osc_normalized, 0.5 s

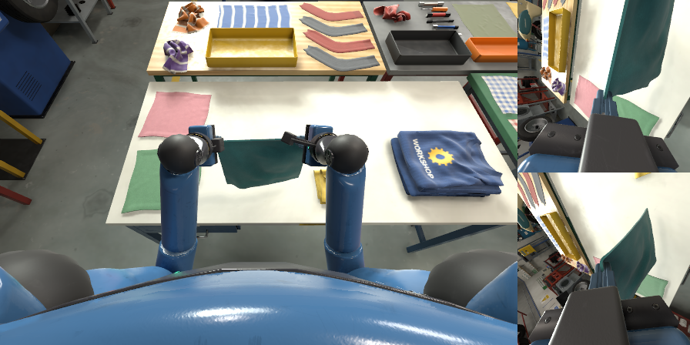R 484 -120 1124, 66 21 -72, -75 7 -66, 3. L 484 120 1123, 67 -13 -74, -74 -5 -67, 3. Base. Head 0 62. Camera 95 0 1662, 47 0 -88, 0 -100 0

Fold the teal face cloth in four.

[0.000, 0.000, 0.000, 0.000, 0.000, 0.000, 1.00, 0.000, 0.000, 0.000, 0.000, 0.000, 0.000, 1.00, 0.000, 0.000, 0.000, 0.000, 0.000]
